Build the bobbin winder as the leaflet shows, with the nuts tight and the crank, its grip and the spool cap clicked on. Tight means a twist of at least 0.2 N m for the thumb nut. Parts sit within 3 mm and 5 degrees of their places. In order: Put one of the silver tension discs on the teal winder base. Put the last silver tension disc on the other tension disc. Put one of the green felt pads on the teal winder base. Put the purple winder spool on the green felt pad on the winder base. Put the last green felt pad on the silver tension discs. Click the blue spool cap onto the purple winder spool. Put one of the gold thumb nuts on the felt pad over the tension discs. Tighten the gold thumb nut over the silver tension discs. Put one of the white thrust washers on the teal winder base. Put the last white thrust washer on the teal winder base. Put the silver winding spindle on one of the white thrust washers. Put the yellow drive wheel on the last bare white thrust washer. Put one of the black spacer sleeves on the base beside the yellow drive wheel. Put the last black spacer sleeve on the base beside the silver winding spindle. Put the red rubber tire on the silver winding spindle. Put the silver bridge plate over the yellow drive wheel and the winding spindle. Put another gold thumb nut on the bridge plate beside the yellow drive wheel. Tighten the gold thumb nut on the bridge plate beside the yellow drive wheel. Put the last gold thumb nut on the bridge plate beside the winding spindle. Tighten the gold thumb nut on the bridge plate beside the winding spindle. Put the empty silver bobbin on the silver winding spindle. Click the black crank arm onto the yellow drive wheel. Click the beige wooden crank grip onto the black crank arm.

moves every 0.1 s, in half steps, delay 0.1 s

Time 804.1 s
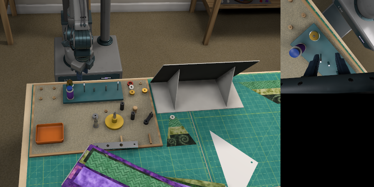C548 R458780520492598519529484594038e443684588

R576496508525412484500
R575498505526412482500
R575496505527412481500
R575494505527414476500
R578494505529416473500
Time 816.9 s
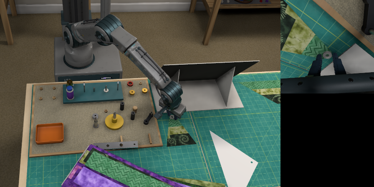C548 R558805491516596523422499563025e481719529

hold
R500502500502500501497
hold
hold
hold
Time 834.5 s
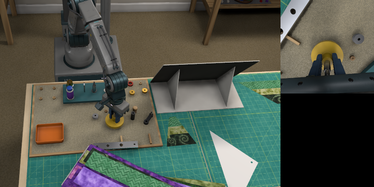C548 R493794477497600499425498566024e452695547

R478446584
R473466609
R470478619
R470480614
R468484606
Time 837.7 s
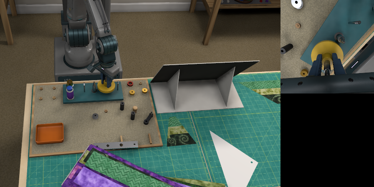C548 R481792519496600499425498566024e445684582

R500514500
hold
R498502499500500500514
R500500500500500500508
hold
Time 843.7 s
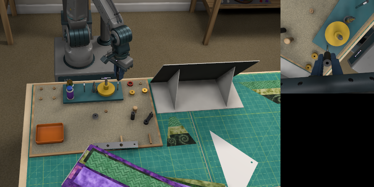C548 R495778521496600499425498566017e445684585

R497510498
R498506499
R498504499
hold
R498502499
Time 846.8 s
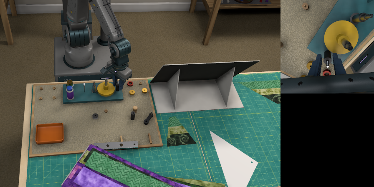C548 R495790521496600499425498566026e447685579

R508418482500500500505
R520446449
R531486416
R544520394
R552534391e531536380
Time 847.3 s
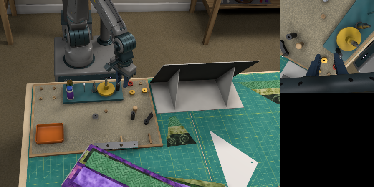C548 R500780508496600499425498566031e448685575

R553534397
R549532401
R539528426
R525524455
R512514479
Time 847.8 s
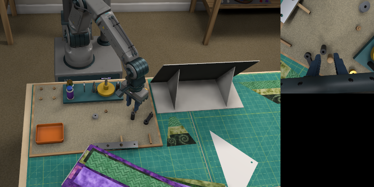C548 R512788485496600500425497566031e457696547

hold
hold
hold
R499518502
R498538503
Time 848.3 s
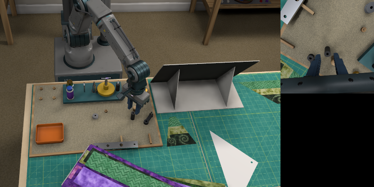C548 R513789483496600499425498566031e459698545

R499546502
R502540501
R502526501
R500514500
R500506500
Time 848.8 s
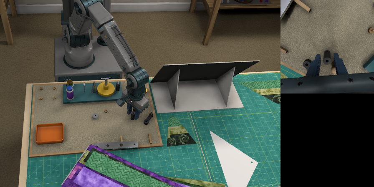C548 R513799483496600499425498566031e460700542

R500504500
hold
hold
R498500499500500500478
hold
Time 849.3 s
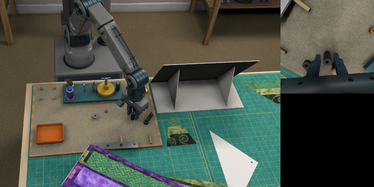C548 R513800483496600499425498566023e460700541

hold
hold
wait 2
R494480503
R482460511
R454458529
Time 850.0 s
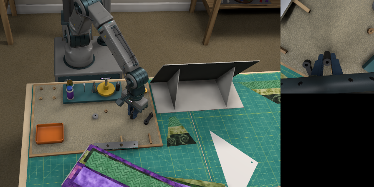C548 R512797484496600499425498566017e460699542

R425466543
R405468550
R399468553
R395468556
R393468559
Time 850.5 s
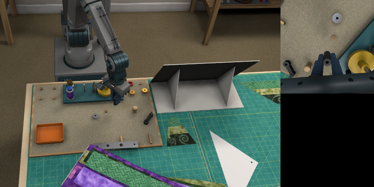C548 R487787497497600498425499566017e447688565

R396470563
R403470562
R410472557
R419474551
R438484536
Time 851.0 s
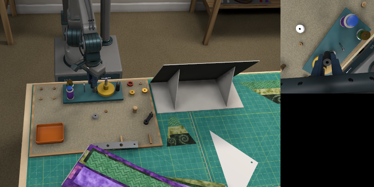C548 R463780512497600498425499566017e443684590

R459494523
R481500510
hold
hold
R500500500
hold
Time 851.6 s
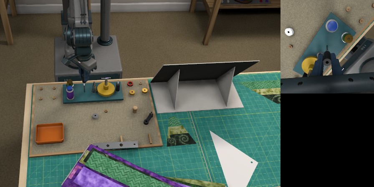C548 R457779515496600499425498566017e442684594

hold
R498504499
R497508496
R497508496
R498504499
R499502502
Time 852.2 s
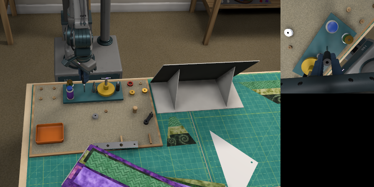C548 R457780515496600499425498566017e442684593

R499502502
R501502498
R504502497
R503502499
R501502503
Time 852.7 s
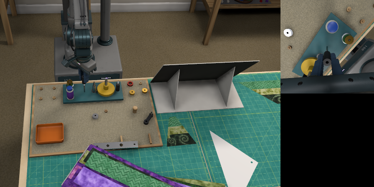C548 R457781515496600499425498566017e442684593

R499504502
R497504501
R498504499
hold
hold
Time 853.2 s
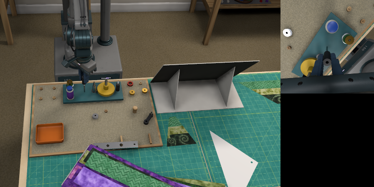C548 R457782515496600499425498566017e442684593

hold
R500516500
R498532499
R499542497
R499544497
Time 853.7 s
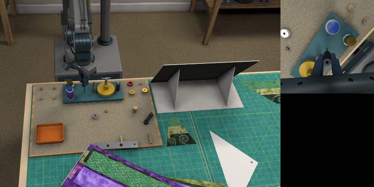C548 R457787515496600499425498566017e442684589

R499546497
R497542496
R497528496
R497512496
R499504497
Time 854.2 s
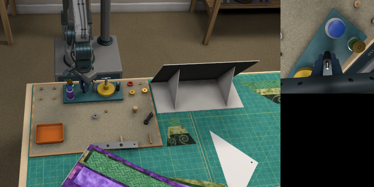C548 R457796515496600499424498566017e442684584

R499502497500502500515
R499502497500502500509
R498502499
hold
hold
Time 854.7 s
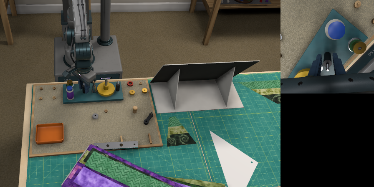C548 R457796515496600499425498566026e442684583

hold
R502470501
R503442502
R505420503
R510416503500500500503
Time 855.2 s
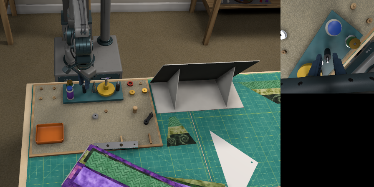C548 R457788515496600499425498566026e442684587

R537426507
R567446515500500500507
R592480520
R605514522501500498504
R614532525
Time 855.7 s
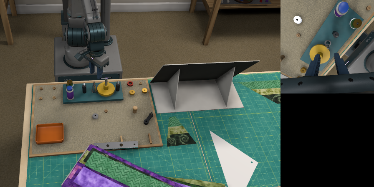C548 R476776519496600499425498566038e443684594

R620534528500498500504
R615534532
R606538537
R586546546
R566552553
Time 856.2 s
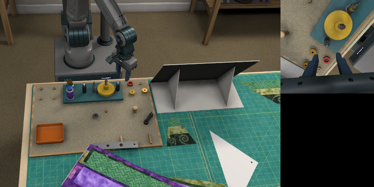C548 R504786528496600499425498566042e448684582

R538552542
R517544523
R505526507
R501510503
hold
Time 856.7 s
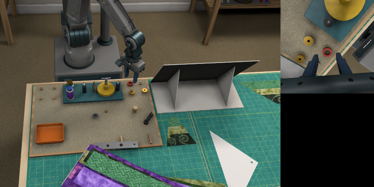C548 R509795534496600499425498566042e450685577

hold
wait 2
R500514500
R498530499
R498536499
R497532501500500500497
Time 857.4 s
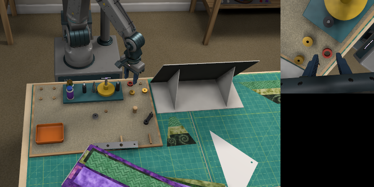C548 R509798534496600499425498566042e451686575

R499522502500500500496
R500512500500500500497
R500506500
R499502502500500500497
hold
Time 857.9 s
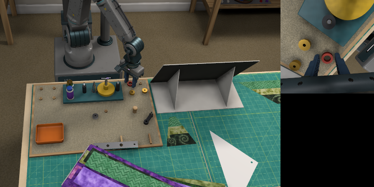C548 R509803534496600499425498566033e453687571

R500500500500500500497
hold
R500500500500500500497
hold
R500500500500500500497
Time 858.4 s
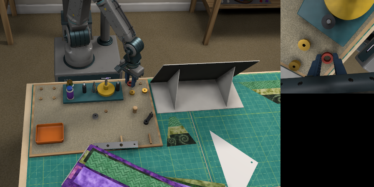C548 R509803535496600499425498566027e453687571

hold
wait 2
R498476499
R497450498
R496426500500502500500
R490416497500506500500
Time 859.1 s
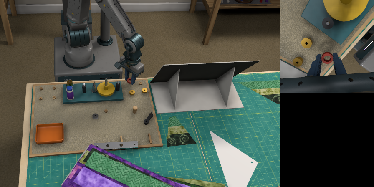C548 R508794534496600499425498566027e450685578

R467418486500518500500
R437430474500530500500
R411454462500542500500
R397474454500550500500
R391480450502554501500
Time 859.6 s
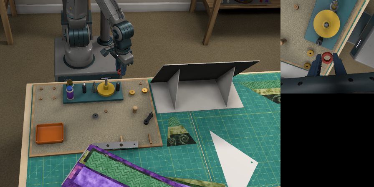C548 R491778526497600499448499585027e444684593

R390480452502554501500
R400494458500548500500
R415510464499540502500
R447528477499524502500
R478536490499510502500
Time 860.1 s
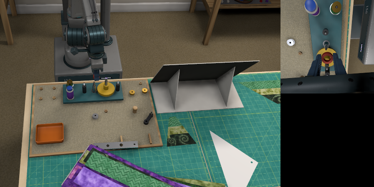C548 R468778516497600501483498599027e443684594

R497526498
hold
hold
hold
R502512501
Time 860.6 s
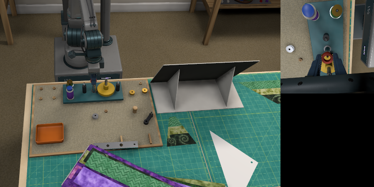C548 R467782516497600501485498599027e443684591

R502526501
R504530500
R504524500
R502516501
R498510499
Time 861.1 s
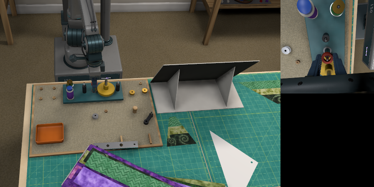C548 R468788516496600501485498599027e443684588

hold
R499504502
R499504502
R497504501
R498502499
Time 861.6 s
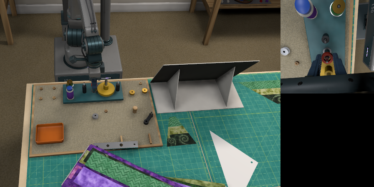C548 R467789516497600501485498599027e443684587

R501502498
R502502501
hold
R500502500
R498504499
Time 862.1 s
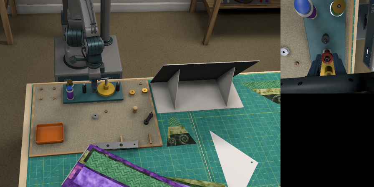C548 R468790516497600501485498599027e443684587

R498504499
R500502500
hold
hold
hold
R497512501
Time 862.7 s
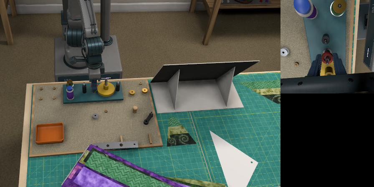C548 R468790516497600501485498599027e443684586

R497524501
R497522501
R500510500
R500506500
R500506500
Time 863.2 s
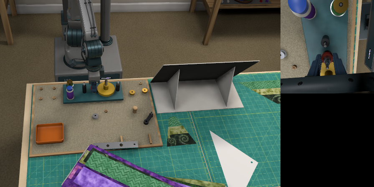C548 R467794516497600501485498599027e443684584

R498504499
R497502501
R499502502
R500504500
hold
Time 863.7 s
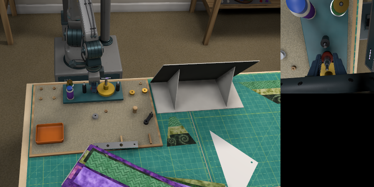C548 R467795516497600501485499599027e443684583

R500504500
R499504502
R497504501
R498502499
hold
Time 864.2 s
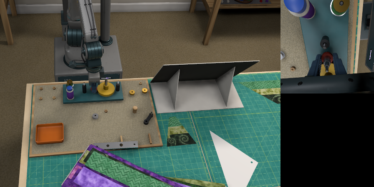C548 R467796516497600501485498599027e443684583

hold
R498504499
R498506499
R498506499
R498504499500500500509
hold
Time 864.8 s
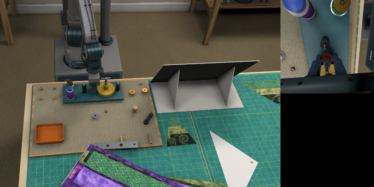C548 R467797516497600501485498599028e443684582

hold
hold
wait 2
R503474499
R504448497
R501426494
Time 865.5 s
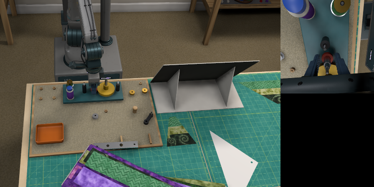C548 R467796515497600501485498599036e443684583

R503420483502502501504
R517438454503504499500
R531466425504504497503
R537496402506506497500
R539516394506508497500
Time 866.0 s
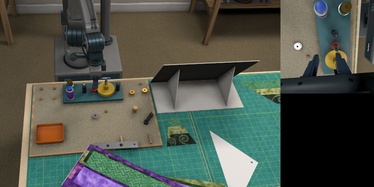C548 R472779504498600503487497599039e444685576

R543524391504508497500e503530373
R546526390502506497500
R544524389502506497500
R543524391504508497504
R544526394505508496500
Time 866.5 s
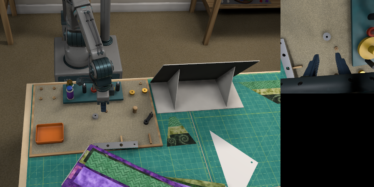C548 R482784478500600507493493599039e445693550

R543528396505508496500
R542528400504506497500
R542526409503506499500
R530522430501506498500
R518518453
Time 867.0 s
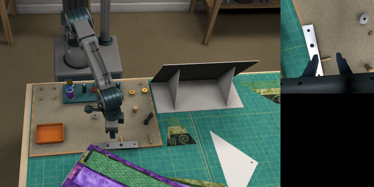C548 R493791451503599512499488599043e453712524

R507508476
hold
R500500500500500500500
hold
R500500500
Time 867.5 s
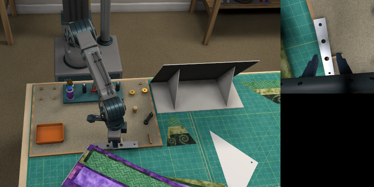C548 R495793445504599512501488599043e456718519

hold
hold
hold
R501516498497494501500
R502532497496488503500
R501540498496488503500e498510492
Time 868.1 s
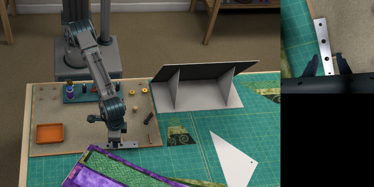C548 R495795445503599511498489599043e456719518

R500536500497492501497
R499524502498496499496
R500510500500500500508
R500502500500500500497
R500500500
